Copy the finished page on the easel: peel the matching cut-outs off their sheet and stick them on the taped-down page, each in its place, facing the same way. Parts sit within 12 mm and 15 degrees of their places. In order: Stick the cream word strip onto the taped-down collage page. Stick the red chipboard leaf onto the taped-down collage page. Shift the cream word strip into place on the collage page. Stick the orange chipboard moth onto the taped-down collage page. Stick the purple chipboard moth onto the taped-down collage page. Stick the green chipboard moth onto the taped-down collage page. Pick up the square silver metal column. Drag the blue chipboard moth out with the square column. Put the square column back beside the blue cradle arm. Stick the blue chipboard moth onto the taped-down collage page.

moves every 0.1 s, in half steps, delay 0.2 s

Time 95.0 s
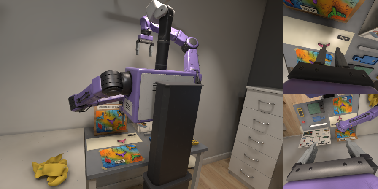C513 R503485504500600500410500456094e580463499 L478612494500600500590500543030e414563441

hold
hold
hold
hold
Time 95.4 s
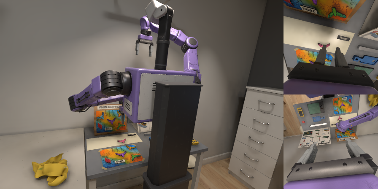C513 R503485504500600500410500457094e580463499 L478612494500600500590500543030e414563441

L493492519499500498500
L486480542496502498500
L473464582492504497500e515476545
L459452612488506495500e525468563
